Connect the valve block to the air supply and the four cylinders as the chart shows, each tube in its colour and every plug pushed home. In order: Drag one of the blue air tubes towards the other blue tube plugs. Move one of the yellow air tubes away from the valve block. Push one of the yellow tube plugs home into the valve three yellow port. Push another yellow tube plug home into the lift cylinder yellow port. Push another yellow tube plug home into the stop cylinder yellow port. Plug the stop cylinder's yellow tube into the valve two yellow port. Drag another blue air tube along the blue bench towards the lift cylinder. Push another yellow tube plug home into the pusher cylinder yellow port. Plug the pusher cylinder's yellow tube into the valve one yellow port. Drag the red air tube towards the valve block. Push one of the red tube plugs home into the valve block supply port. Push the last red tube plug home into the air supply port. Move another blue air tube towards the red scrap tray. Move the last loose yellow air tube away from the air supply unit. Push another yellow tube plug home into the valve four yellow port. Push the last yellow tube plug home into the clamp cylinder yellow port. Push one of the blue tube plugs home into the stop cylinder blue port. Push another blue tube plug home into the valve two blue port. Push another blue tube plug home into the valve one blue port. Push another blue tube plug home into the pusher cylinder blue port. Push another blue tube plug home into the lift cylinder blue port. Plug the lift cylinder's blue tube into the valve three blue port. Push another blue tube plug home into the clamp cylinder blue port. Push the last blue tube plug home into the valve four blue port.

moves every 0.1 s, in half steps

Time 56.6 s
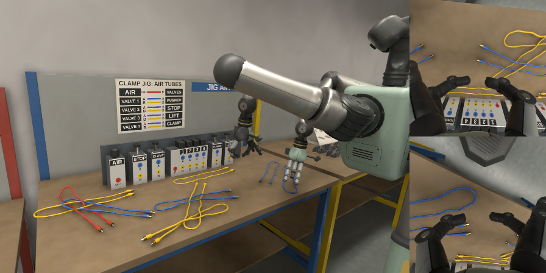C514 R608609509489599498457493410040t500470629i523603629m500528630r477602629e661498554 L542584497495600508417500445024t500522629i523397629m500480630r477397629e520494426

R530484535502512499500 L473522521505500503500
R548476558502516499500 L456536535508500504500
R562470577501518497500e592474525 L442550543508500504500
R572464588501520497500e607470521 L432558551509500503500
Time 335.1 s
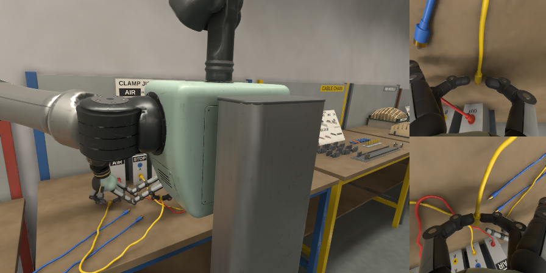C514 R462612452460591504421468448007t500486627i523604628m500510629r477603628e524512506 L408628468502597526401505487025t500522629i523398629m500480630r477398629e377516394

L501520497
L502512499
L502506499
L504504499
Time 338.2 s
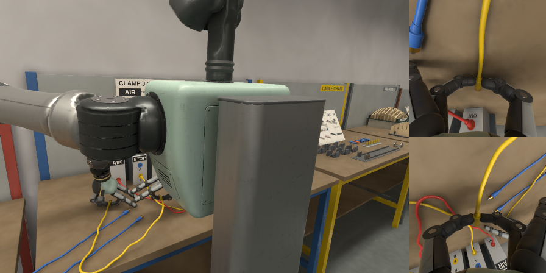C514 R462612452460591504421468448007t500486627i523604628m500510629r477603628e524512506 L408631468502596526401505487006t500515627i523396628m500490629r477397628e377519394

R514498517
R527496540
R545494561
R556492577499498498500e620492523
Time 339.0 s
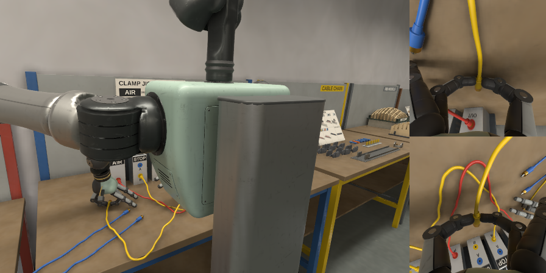C514 R480610479461592505421469447007t500486627i523604628m500510629r477603628e566512511 L408629468502597526401505487006t500515627i523397628m500491630r477397628e377518394

R561492588e612500477 L511424509501496497500e503456497
R561492588501500497500 L526412523501492496500
R561492588 L550428545501488496500
R561494586501500497500 L566458563498486494500
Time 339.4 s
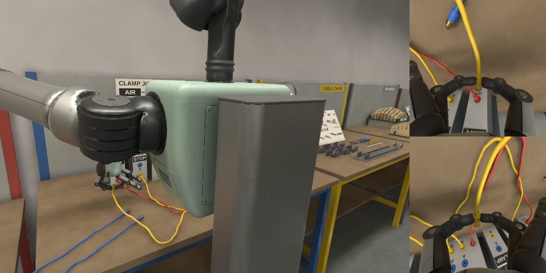C514 R493608498462592505421470447007t500486627i523604628m500510629r477603628e589513505 L414613474503596527402508481006t500515627i523397629m500491630r477397628e379509396

R559494588 L576478575498484494500e547494584
R560492590 L579486578499482492500e554502586
R561490586501500497500 L581494577501482491500e554512577
R560490584 L578498574503482489500e554520571
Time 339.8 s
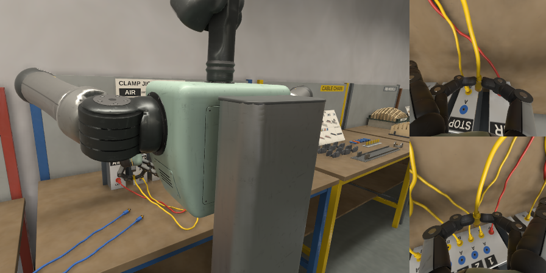C514 R507607518463593505421471447007t500486627i523604628m500510629r477603628e602515498 L431610491505596527406513469006t500515627i523397629m500491630r477397628e390510414

R558490584503502497500e526512483 L578502574504482486500e552524563
R555492581e516512491 L575508573506484486500
R551494574e509504495 L574514575508484485500
R540494561501500497500 L567520573508484485500
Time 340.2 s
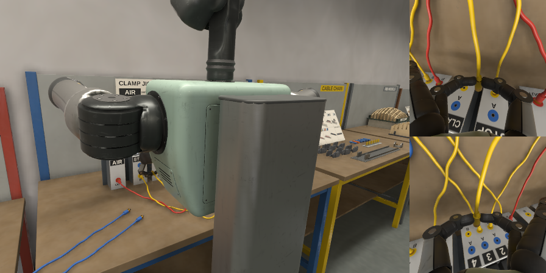C514 R519606536464593506420472447007t500486627i523604628m500510629r477603628e607517495 L448612508511594531413524457006t500515627i523397629m500491630r477397628e402516427

R530494543 L546530565507486487500
R520492529 L524538555507490489500
R510494512 L501536535505494494500
R503496501502500499500 L490528520
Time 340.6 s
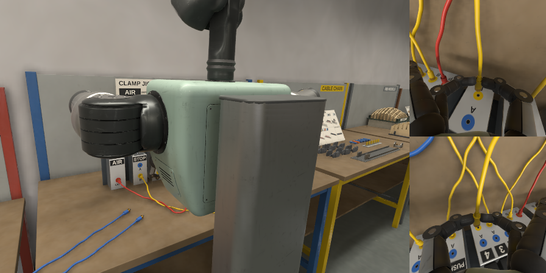C514 R524605544464593507420473447007t500486627i523604628m500510629r477603628e607517495 L455620521516592535419532451006t500515627i523397629m500491630r477397628e410525433

R499498496 L492514507
R499498496 L497504499502500499500
hold
hold
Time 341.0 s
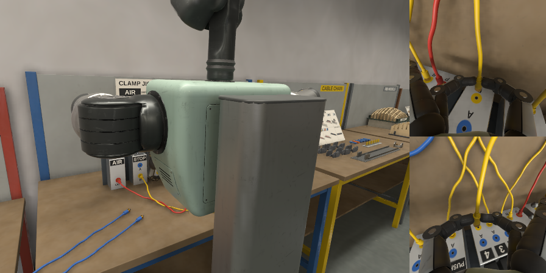C514 R524605544464593507420474447007t500486627i523604628m500510629r477603628e607517495 L454622522516592536419533451006t500515627i523397629m500491630r477397628e411526434

hold
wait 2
R496496495 L496496495
hold
hold
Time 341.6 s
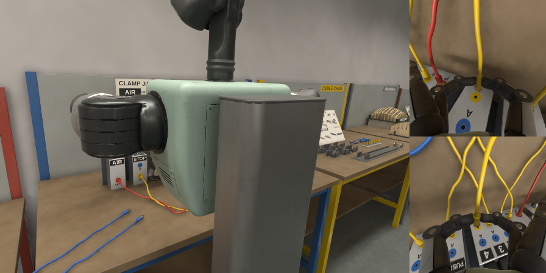C514 R524605543465593507420474447007t500486627i523604628m500510629r477603628e607517495 L453622522516592536419533451006t500515627i523397629m500491630r477397628e411526433

hold
L497494503495504497500
L494492508492506496500
L492492513495504497500
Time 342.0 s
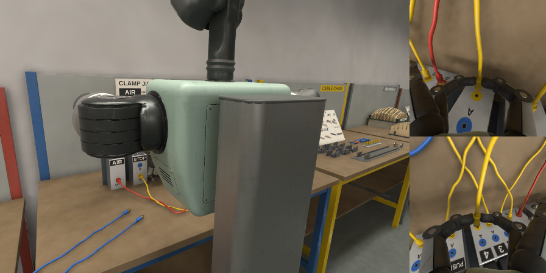C514 R524605543465593507420474447007t500486627i523604628m500510629r477603628e607517495 L453621523518593532418532453006t500515627i523397629m500491630r477397628e412526434

L490496514
L489496512
L490498509
L492498507
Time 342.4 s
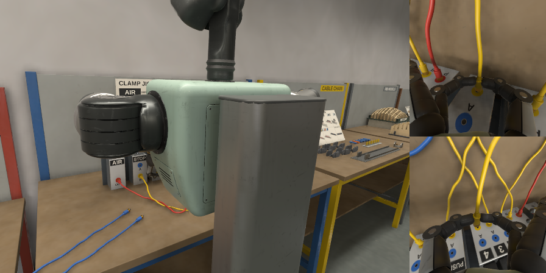C514 R524605543465593507420474447007t500486627i523604628m500510629r477603628e607517495 L451621527519593532418532453006t500515627i523397629m500491630r477397628e415526436

L495498506
hold
hold
hold
L490498503502500499500
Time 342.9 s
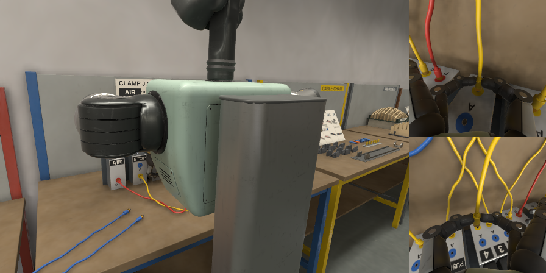C514 R524605543464593507420474447007t500486627i523604628m500510629r477603628e607517495 L451621527519593531418532453006t500515628i523397629m500491630r477397628e416526436

L487496506
L486496509
L487498511
L485498513
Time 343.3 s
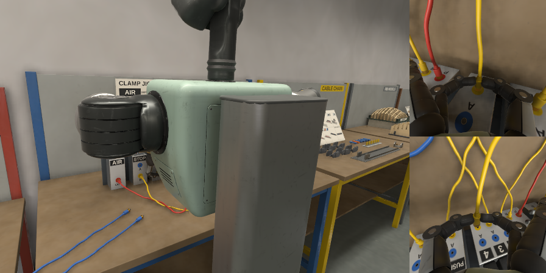C514 R524605543464593507420474447007t500486627i523604628m500510629r477603628e607517495 L450621528519593531418533453006t500515628i523397629m500491630r477397628e417527437

L483496514
hold
Lr500501502
Lr500504504
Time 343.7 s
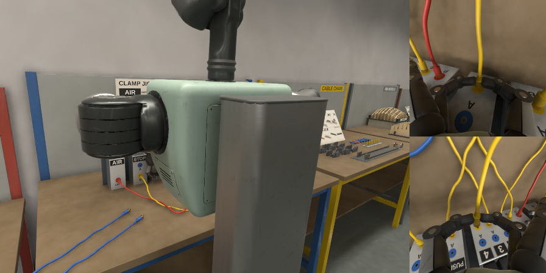C514 R524605543464593507420474447007t500486627i523604628m500510629r477603628e607517495 L450621529519593532417533454006t500515628i523397629m500491630r477397628e417527437

Lr500506506
Lr500504504
L487496511r500502502
L483498512500496500500r500501501
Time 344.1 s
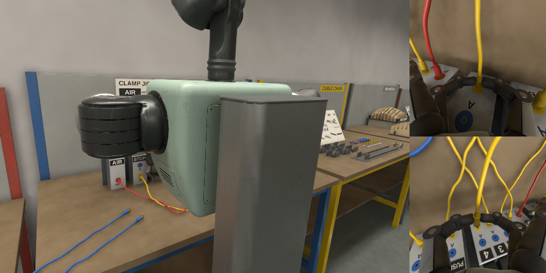C514 R524605543464593507420474447007t500486627i523604628m500510629r477603628e607517495 L450621529520593532417533454006t500515628i523397629m500491630r477398630e417527437

L483496512
hold
hold
R486510515498498501500 L484496509t500491495m500516491r500499499
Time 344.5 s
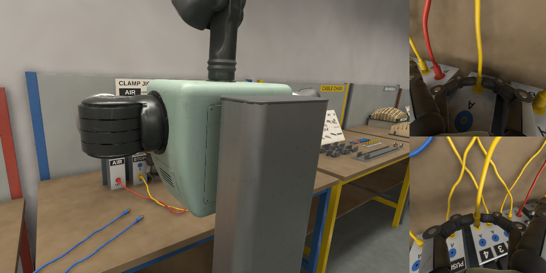C514 R524605543464593507420473446007t500486627i523604628m500510629r477603628e606517495 L450621529520593532417533454006t500515628i523397629m500491630r477398629e417527437

R474522531496496501500 L486496509t500501500m500501500r500501500
R460534546495494504500 L487498506m500501500
R451542557494494506500e425502542 L489498504m500500499
R456544554495496504500 Lt500501499m500500499r500499499
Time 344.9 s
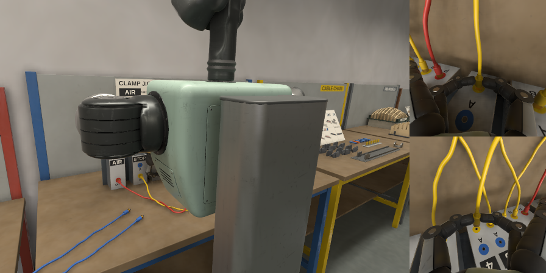C514 R515613555461592501423468445007t500486627i523604628m500510629r477603628e594517503 L450621529520592533417533455009t500516628i523397629m500489631r477398630e417527437

R466542544497498503500 L490498501m500500499
R477536528 Lt500505500m500496500r500498498
R487524519 L491494499t500509501m500490500r500500501
R492512509 L493482490497496499500t500506501m500489499
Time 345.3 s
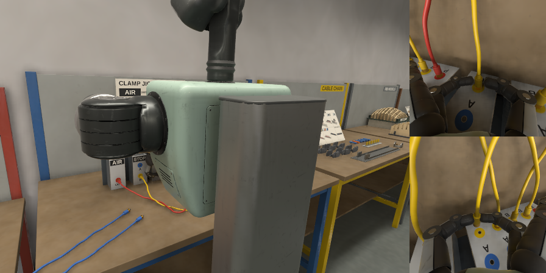C514 R511620561461592500424467445007t500486627i523604628m500510629r477603628e583520507 L449621529519593533417533455016t500520627i523397629m500486630r477398630e416527437

L493466477498500501500t500503501m500493500
L494454449499506503500t500499501m500498500r500498498e461458477
L498454421497516505500m500501501
L500464401497522505500
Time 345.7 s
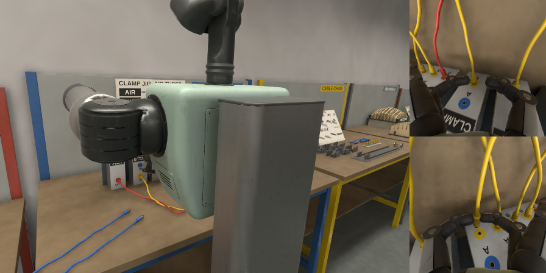C514 R510621561461592500424467445007t500486627i523604628m500510629r477603628e583522507 L448613519519593531413530460025t500522628i523397629m500479630r477398629e407519431

L500474395498526507500
L499482389499528509500i500501501
R499498498 L497484392499528509500e453468452
L495486390499530509500e457468451
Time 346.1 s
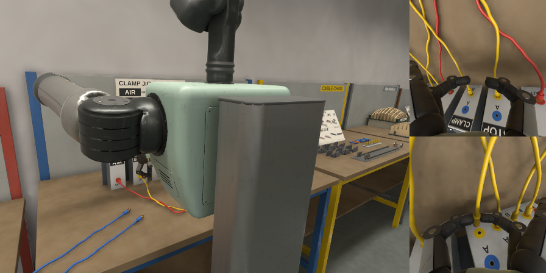C514 R510621561460592500424467445007t500486627i523604628m500510629r477603628e583521507 L448608494519595526405524481024t500522629i523397629m500480631r477397629e395512419

L490490390499532509500e461472449
L478498391499536511500
L466502398502540512500
L451512404504542513500
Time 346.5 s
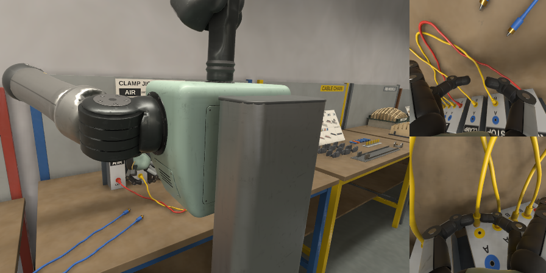C514 R510621561460592500424467445007t500486627i523604628m500510629r477603628e583521508 L444608474517596522401517504024t500522629i523398629m500480631r477397629e386507406

L443518411504544513500
L447520425504540511500e467500437
L455516439505534509500e476498445
L468510458504528507500
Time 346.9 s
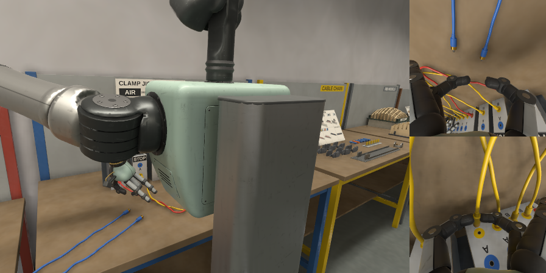C514 R510621561460592500424467445007t500486627i523604628m500510629r477603628e583521508 L432612457516596522406507534024t500522629i523398629m500480631r477397629e378506391

L482506476502520506500
L492502488
L498500494500502500500
hold
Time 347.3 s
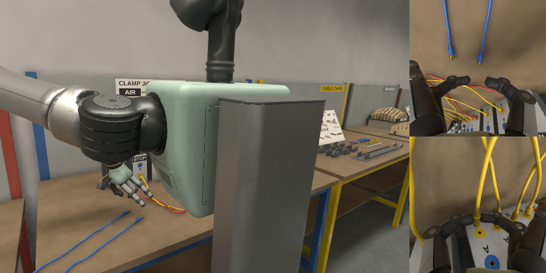C514 R510621561460592500424467445007t500486627i523604628m500510629r477603628e583521508 L430613454516596521410505543024t500522629i523398629m500480631r477397629e377507388

L499498498500500500500
R499496498500498500500
R494494502500496500500
R489494504500494500500
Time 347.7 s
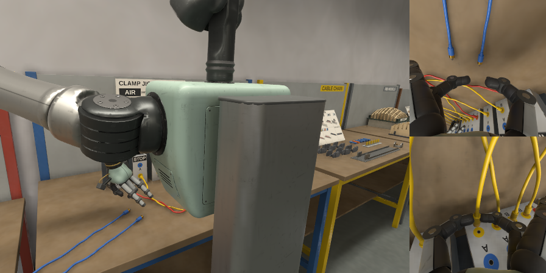C514 R510620562460592499425467443007t500486627i523604628m500510629r477603628e582521508 L430612454515597521410505543024t500522629i523398629m500480631r477397629e377507388

R488494508500494500500 L499500498
R487496512
R489498512
R491498511
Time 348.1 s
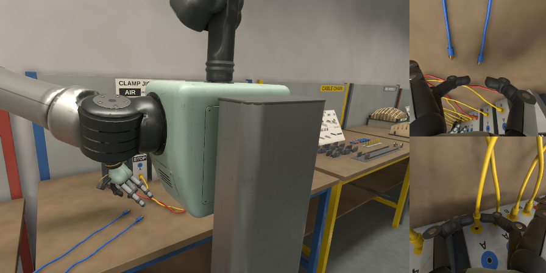C514 R507620564460592498426467442007t500486627i523604628m500510629r477603628e578521509 L430613454515597521410505543024t500522629i523398629m500480631r477397629e377507388

R493496511
R494496506
R497498503
hold
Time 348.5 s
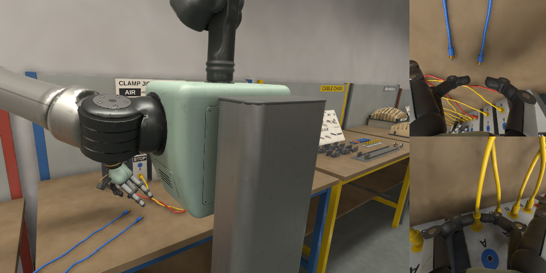C514 R506620566460592498426467442007t500486627i523604628m500510629r477603628e576521510 L430612454515597521410505543024t500522629i523398629m500480631r477397629e377507388

hold
hold
R495498506502502499500
R495498510
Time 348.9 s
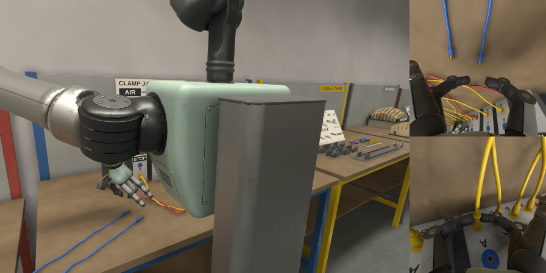C514 R506620566461592499425467442007t500486627i523604628m500510629r477603628e575521510 L430612454515597521410505543024t500522629i523398629m500480631r477397629e377507388

R493498511
R492498513
R490498516
R490498516
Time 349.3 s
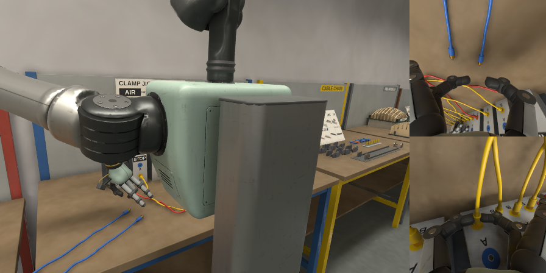C514 R506620567461592499426468441006t500486627i523604628m500510629r477604628e574522510 L430612454515597521410505543024t500522629i523398629m500480631r477397629e377507388

R492498513i500499501r500499501
Rr500498502
R493496511499504498500r500497503
Rr500496504
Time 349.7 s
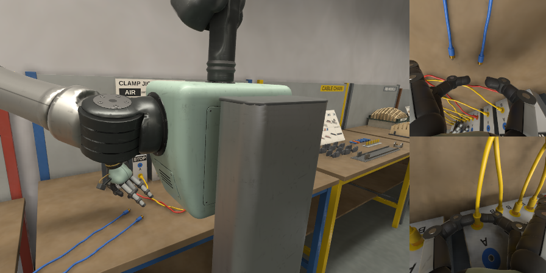C514 R505620567461592499426468441006t500486627i523603629m500510629r477604628e573522510 L430612454515597521410505543024t500522629i523398629m500480631r477397629e377507388

Rr500495505
Rr500494505
R492496513
R488496516
hold
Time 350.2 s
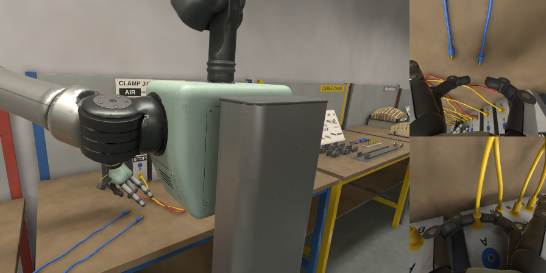C514 R505620567460592498427467441006t500486627i523603629m500510629r477602629e572522510 L430612454515597521410505543024t500522629i523398629m500480631r477397629e377507388

hold
hold
R492496513t500509495m500485492r500501499 L498514501500502500500
R493496511t500500501m500499500r500501500 L497530499500504500500
